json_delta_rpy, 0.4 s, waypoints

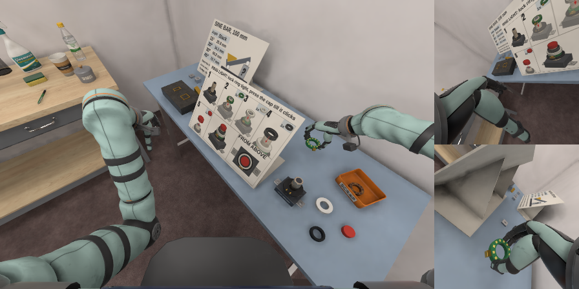R 475 -351 978, 1 -1 -100, 83 56 0, 40, tips 13 11 104, 18 65 105, 4 64 105. L 432 192 1064, 0 0 -100, -100 0 0, 81, tips 13 10 103, 18 -89 104, 3 -90 105. Base. Head 0 50. Camera 90 -2 1462, 61 0 -79, 0 -100 0

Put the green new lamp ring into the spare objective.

{"right": {"position": {"x": -101.8, "y": 19.2, "z": 15.4}, "rotation": {"roll": 0.6, "pitch": -0.1, "yaw": -25.1}, "grip": 0.32, "thumb": {"thumb_x": 0.0, "thumb_y": 20.0, "thumb_z": -3.0}, "index": {"index_x": -0.6, "index_y": -13.5, "index_z": -2.8}, "middle": {"middle_x": 0.5, "middle_y": -7.3, "middle_z": -1.7}}, "left": {"position": {"x": 0.0, "y": 0.4, "z": 0.0}, "rotation": {"roll": 0.0, "pitch": -0.1, "yaw": 0.0}}, "base": {"forward": 0.1, "left": -0.1, "turn_left": 0.0}}
